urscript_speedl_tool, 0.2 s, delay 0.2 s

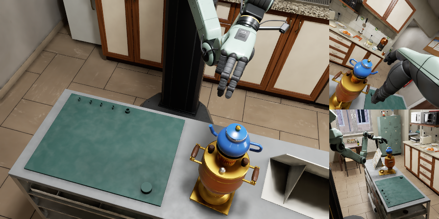R 223 628 622, -15 93 -35, -45 -37 -81, 115, tips 19 -13 147, 31 125 149, 8 126 150, -13 48 80. Base. Camera 1093, 3 77 64, 100 -4 0

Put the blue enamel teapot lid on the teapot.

halt
